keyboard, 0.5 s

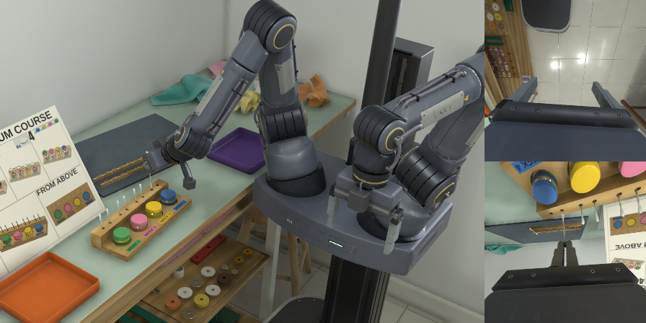R -194 849 1366, -53 64 55, -71 1 -70, 4. L 259 713 932, 0 100 0, 79 0 -61, 110. Base. Camera 977, 3 52 85, 100 -5 0

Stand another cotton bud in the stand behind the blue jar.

R> f10 w1 x4
